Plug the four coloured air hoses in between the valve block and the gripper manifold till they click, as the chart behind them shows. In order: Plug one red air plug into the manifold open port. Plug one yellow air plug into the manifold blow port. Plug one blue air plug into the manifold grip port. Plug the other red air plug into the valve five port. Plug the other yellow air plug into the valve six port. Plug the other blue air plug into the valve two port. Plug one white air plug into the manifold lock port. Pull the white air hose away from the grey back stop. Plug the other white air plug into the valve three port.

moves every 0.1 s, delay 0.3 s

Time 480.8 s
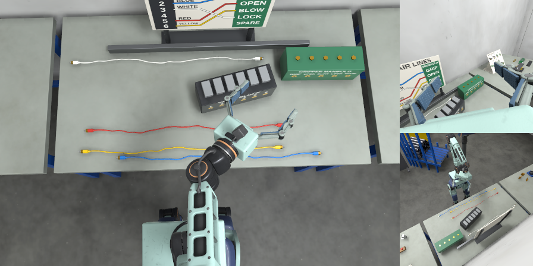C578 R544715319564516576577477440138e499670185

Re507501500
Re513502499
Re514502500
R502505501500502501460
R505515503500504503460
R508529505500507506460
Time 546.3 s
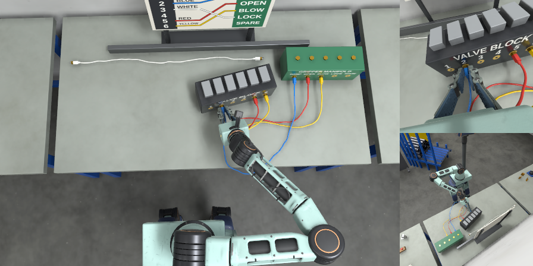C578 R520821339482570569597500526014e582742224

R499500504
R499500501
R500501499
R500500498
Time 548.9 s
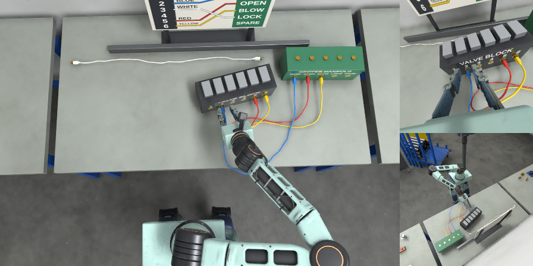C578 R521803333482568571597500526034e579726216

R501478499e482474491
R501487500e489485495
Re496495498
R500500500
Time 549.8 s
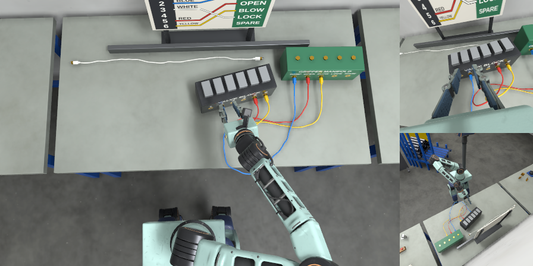C578 R522787331482569570597500526035e565700210

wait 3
B503500500
B514501500
B529503500
R500501503 B540504500
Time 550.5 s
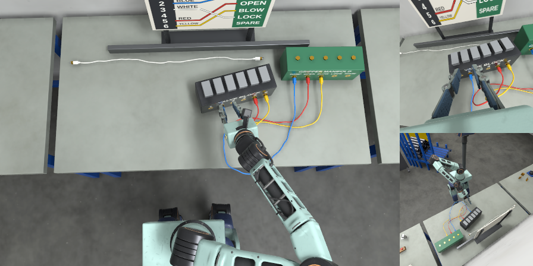C578 R522788331481569570597500526035e565700209

B542503500
B533502500
B516501500
hold
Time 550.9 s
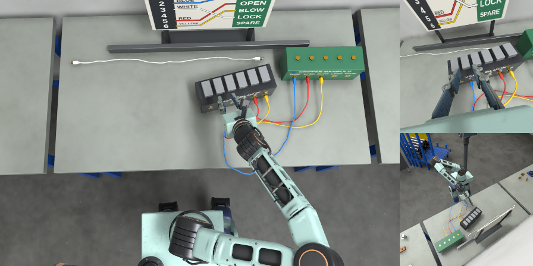C578 R521788342481569570597500526035e564700220

hold
hold
hold
hold
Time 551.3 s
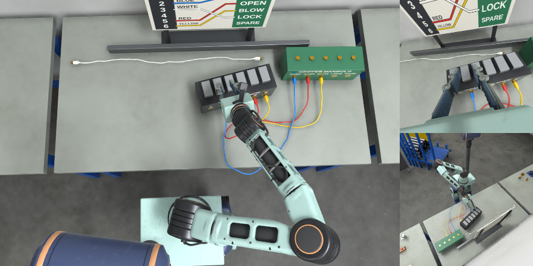C578 R520788351481569570597500526035e563700229

R502500505500504500500
R504501512500509500500
R505501521500513500500
R507501526500517500500
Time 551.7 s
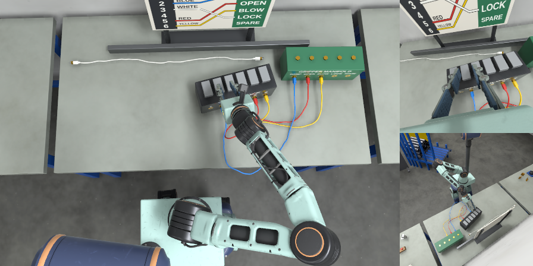C578 R520788350481569570597500526035e563700228

R509502527501520500500e512520539
R509502527501520499500e507517543
R509503527501520499500
R509505526500520499500
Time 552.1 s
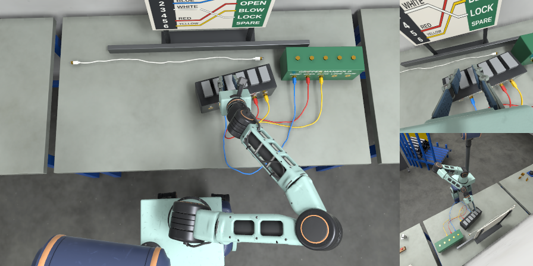C578 R522788358495569572600500507035e568707238

R510505525500520499500
R510506524500519499500e489506546
R510508523500519499500e487509545
R510509522501520499500e484509545
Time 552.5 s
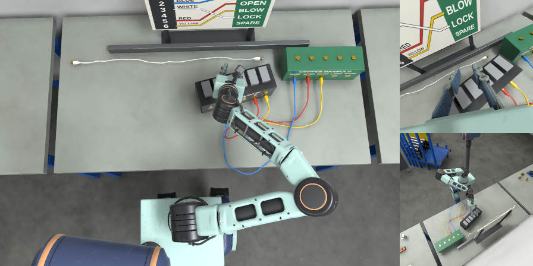C578 R526789370516568572598500478035e568712257

R510509522501520499500e482510543
R511510520500519499500e481511540
R512511519500519499500e480513538
R511511517500519499500e480515535
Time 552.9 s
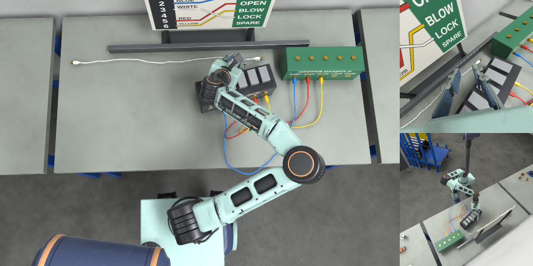C578 R531792381537567564587499451035e562715277

R511512516500519499500e479517534
R512513516500519499500e478518532
R512514514500519500500e478518529
R512515512501520500500e477520528
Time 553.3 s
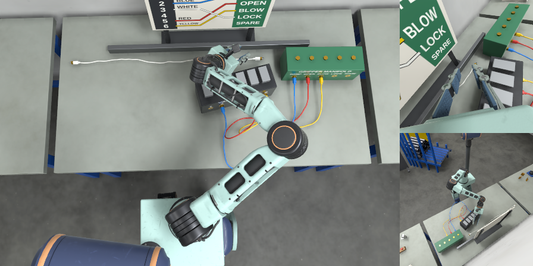C578 R536797389554567551569499428035e554721293

R512515511501519499500e477522526
R512516510501519499500e476524525
R512517509501519499500e476525522
R512519507501518499500
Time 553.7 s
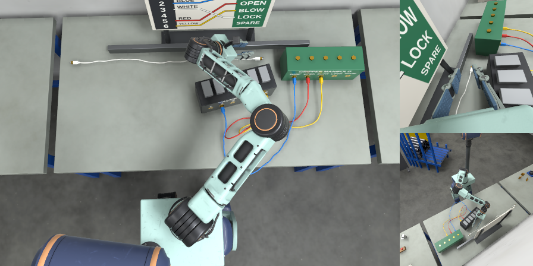C578 R541803396567567533545499411035e545729306

R510523505501516499500
R508526504501514500500
R505524502501509500500
R502517501501504500500
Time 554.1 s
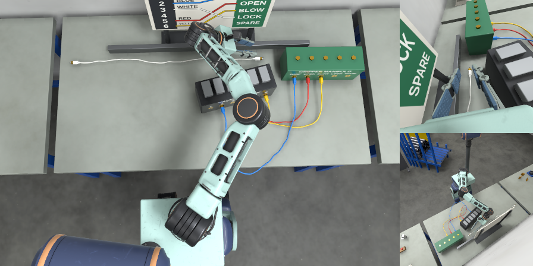C578 R546810400574566513518499402035e534740316

R501509500
hold
hold
hold
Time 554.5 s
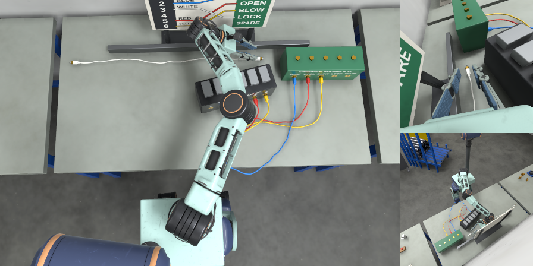C578 R549820401575566502502500400035e526749321

hold
hold
R507507500500499500492e505508499
R513515501500499500489
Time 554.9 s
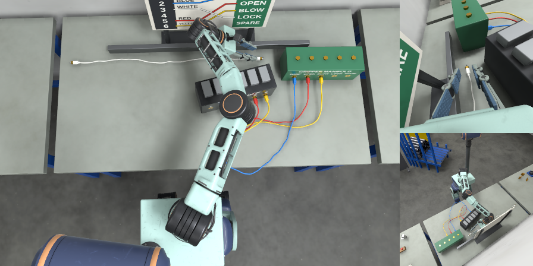C578 R549821401575566502503500400035e526749321

R514522501
R510521501
R505517500
R502511500
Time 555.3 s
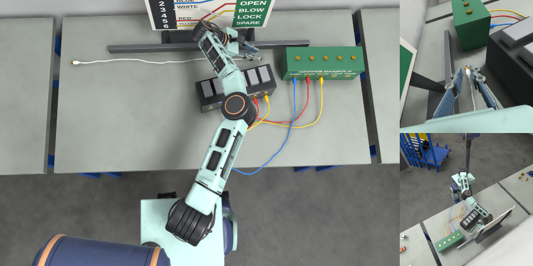C578 R552825401575566503503500400024e528752321

R500504500
R500501500
R500500500500500500476
hold
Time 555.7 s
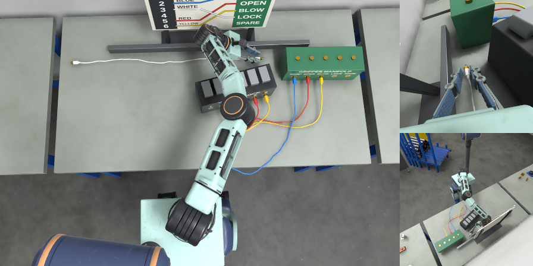C578 R554831401575566503504500400024e527755321

hold
hold
hold
hold
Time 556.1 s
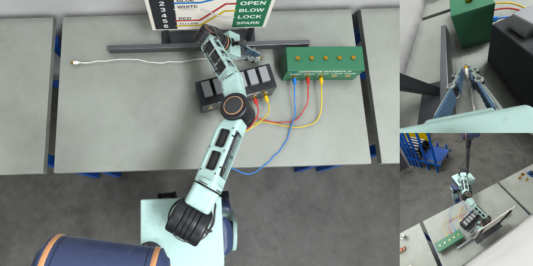C578 R554831401575566503504500400015e527756321

hold
hold
R499489500500499500500
R497476500500497500500e510484495
R495460498500494501500e517471491
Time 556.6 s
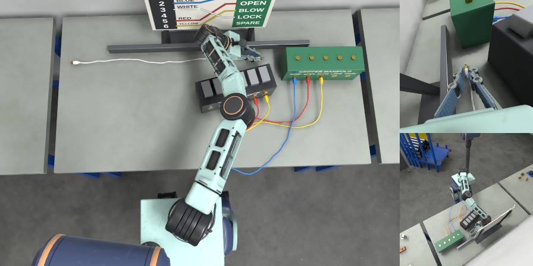C578 R554831401575566503504500400013e527756321

R493451495499491501500e521463487
R494446491498488501500e526459480
R497448486498485501500e530455472
R503455480499483501500e535456463
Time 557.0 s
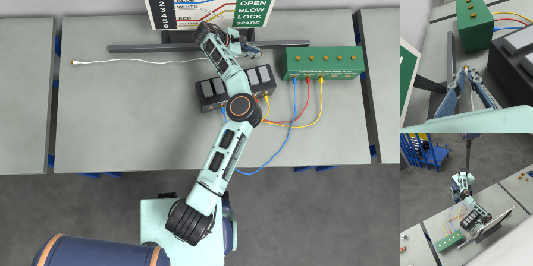C578 R553819401575566508511500401013e531749319

R509463475499482501500e537462456
R517471471499482501500e539467448
R524479468500481500500e539472441
R530487467500481500500e538478434
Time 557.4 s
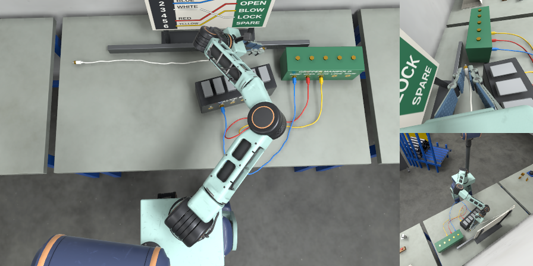C578 R552798394570567525534499406014e544730307

R535494466501481500500e534485429
R540499466501481500500e530491424
R543503467501481500500e524498423
R545507470502482500500e519505426
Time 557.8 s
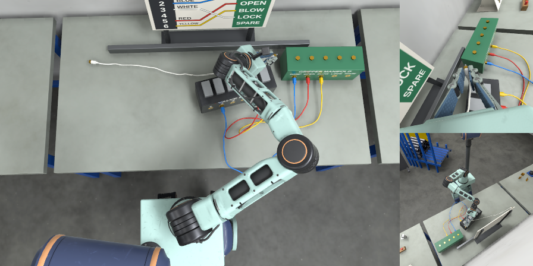C578 R563790380561566543559499419014e561718282

R546510472502482500500e513509431
R548513475501482500500e507509439
R549515478501482500500
R550518482501482500500
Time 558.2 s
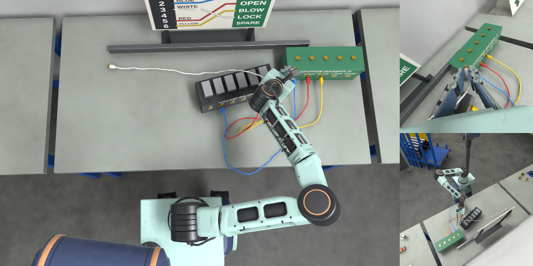C578 R581792367547565560578500438014e572716250

R546519485501483500500
R533514491500487500500
R522508498500493499500
R516505502500496499500e477463552
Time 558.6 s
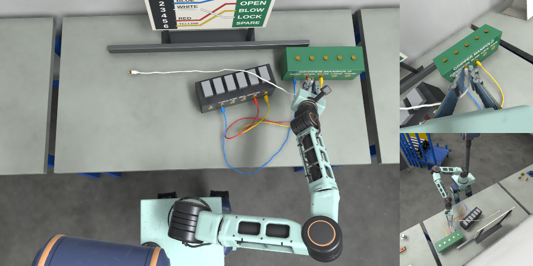C578 R601800358529565571592501461014e573718230

R515502500500496499500e475468554
R516498499500495499500e483483537
R514502498500495499500e495499520
R514506498500496499500e502507511
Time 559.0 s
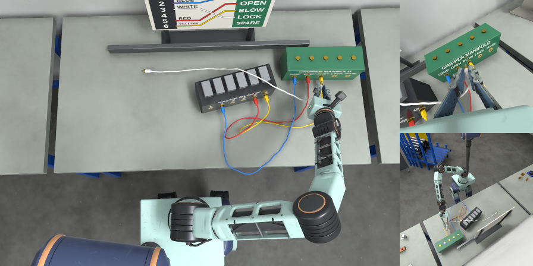C578 R611804356520564574596501473014e566704244

R522512502500493500500e510519515
R535521506500487500500
R537528511500485499500
R529530515500487499500
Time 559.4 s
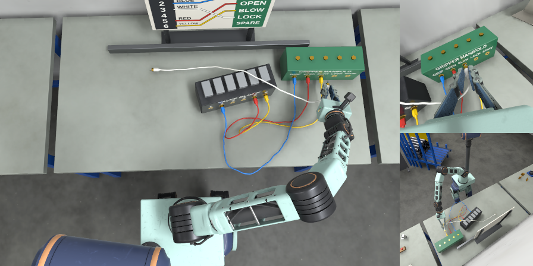C578 R617805356515564576598501480014e562701255

R517524515500492498500
R508517512500497498500
R503509507500499499500
R501503503
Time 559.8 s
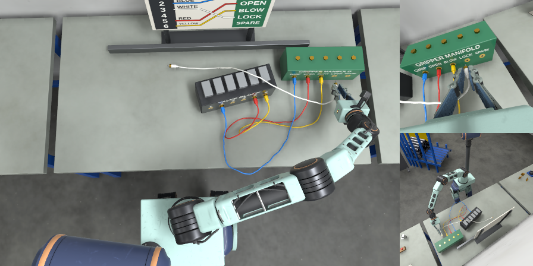C578 R631817361499565576600501501014e570721266

hold
hold
hold
hold
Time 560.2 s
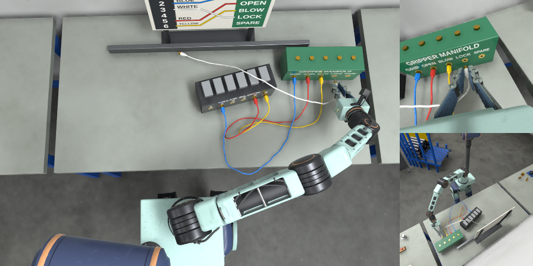C578 R632821363498565576600500503014e571728270

hold
R501499500
hold
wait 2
R499502504
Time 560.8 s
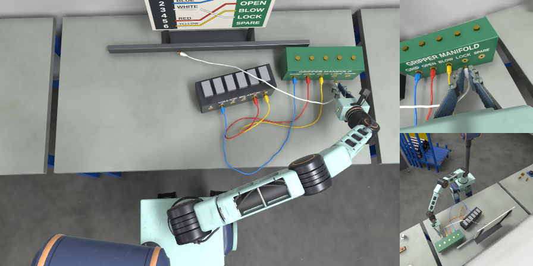C578 R632820363498565576600500502014e571728270

R499503508
R499503508
R500502505
R500501506
R500501508
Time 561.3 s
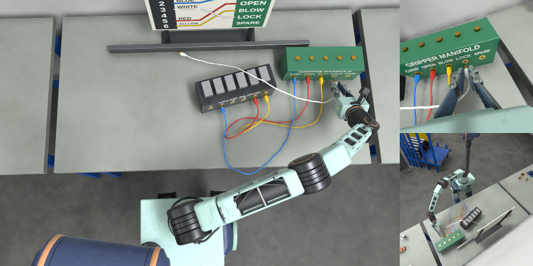C578 R632821365498565576600500503014e571729271

R500500509
R500498510
R500498512
R499498513
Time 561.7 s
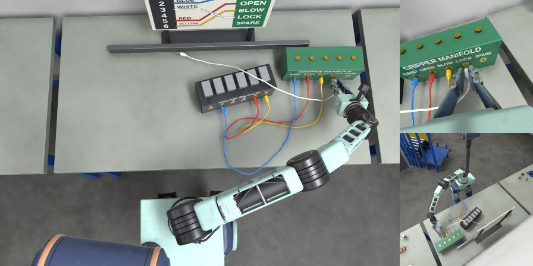C578 R632822368498565576600500502014e571731273

R499498512
hold
R499498508
hold
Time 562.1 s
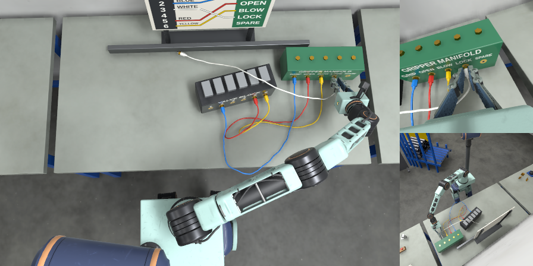C578 R632822369498566575600500503013e570732275

hold
R498499505
R498500501
R498500499
R498500498
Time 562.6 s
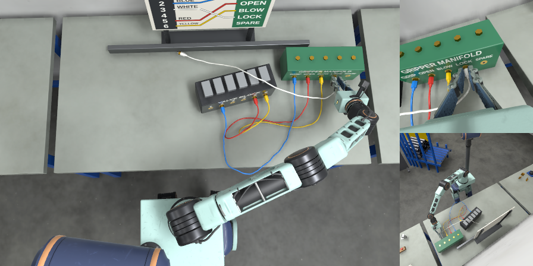C578 R632822370498566575600500502013e570732276

hold
hold
R500499500500500500500
hold
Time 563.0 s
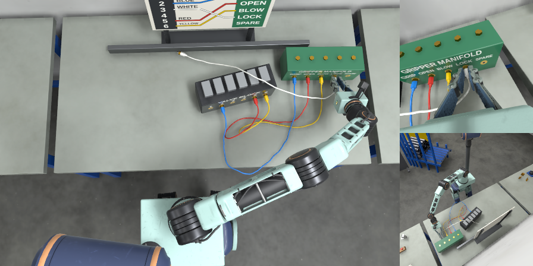C578 R632822370499565576600499502013e570731274

hold
hold
R500500499500500500514
hold
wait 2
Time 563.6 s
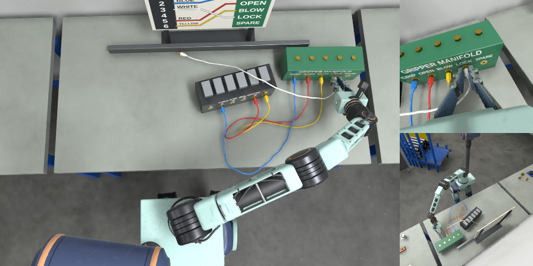C578 R632822370499565576600499502013e570731275

R499496498
R499487491500499501500
R495475486500498501500
R484465487500495500500
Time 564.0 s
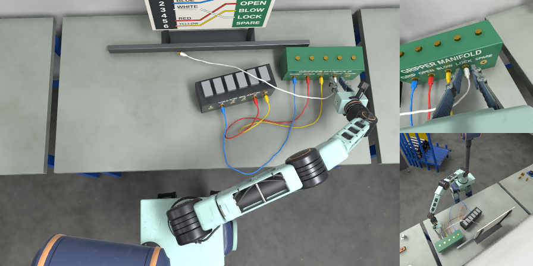C578 R632822369499565576600499502028e570731274

R471460495499492500500
R460466505498489500500
R452473512498487500500
R448478516498486500500e483476505
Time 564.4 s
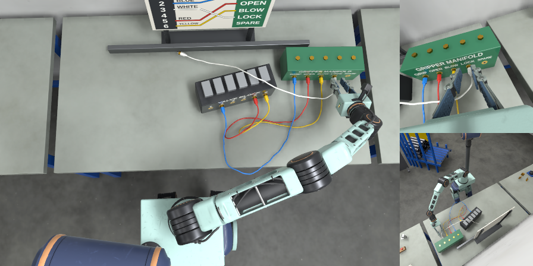C578 R629812365496565576600500505028e568721271

R448482517498486500500e485481506
R446485518498486500500
R446488518498486500496
R447491517498486500500
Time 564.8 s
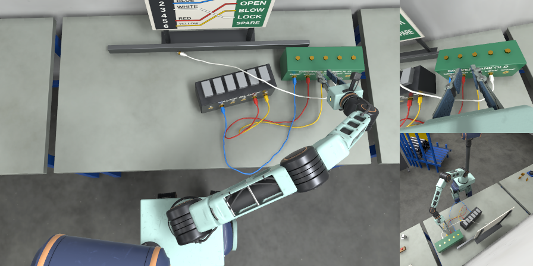C578 R610799368484566573598499522028e561708272

R446494517498485500494
R446496517498485500500
R446499517498486499497
R445500517498486499500e487498514
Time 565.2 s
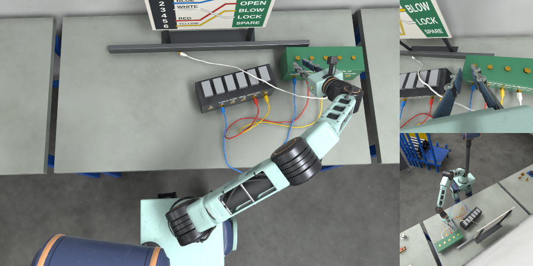C578 R587794376471569567591499541024e554701276

R445502516498485499500
R446505515498486499500
R446508515498486499495
R445510515498486499500
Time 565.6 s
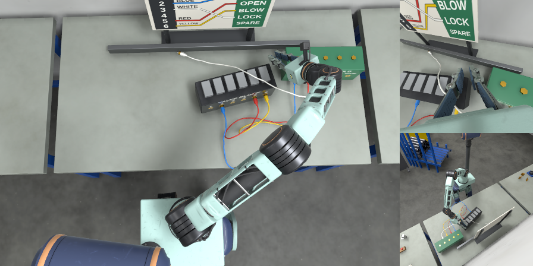C578 R563793383458571557580499560019e547699283

R447512514498486498500
R447514513498486498500
R448517513499486498500e480510525
R450520512499487498500
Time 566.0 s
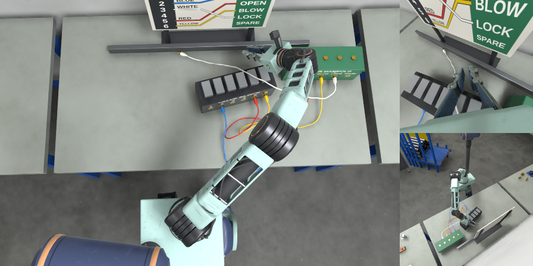C578 R540796389449573545566500575014e541700291

R451522512499487498500e475515527
R451526511499487498500e474519528
R455529510499488498500e476521526
R465531508500491498500e478521522
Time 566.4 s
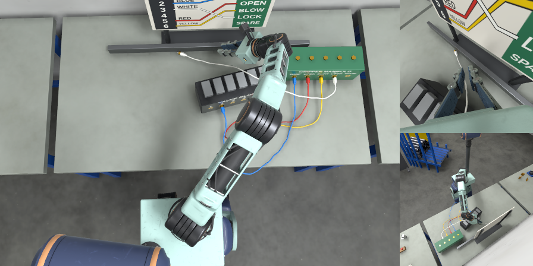C578 R518803395443576532549500587014e533705302

R475529505501493498500
R485523503500496499500
R494514502
R498507500
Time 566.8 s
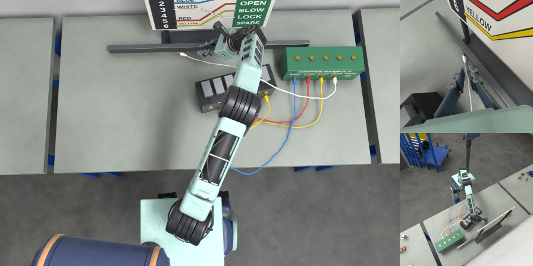C578 R499815399441578520533500595014e522714313

R499501500501500500500
hold
hold
hold
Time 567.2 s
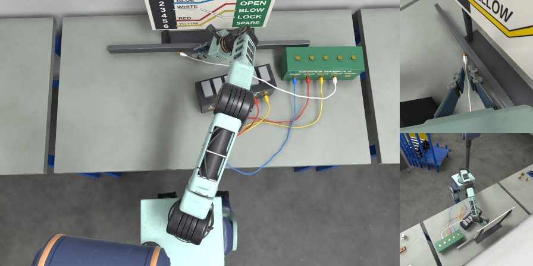C578 R495823400441579518529500596014e520719316

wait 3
R499508498
R498515496
R498519495
R499518497
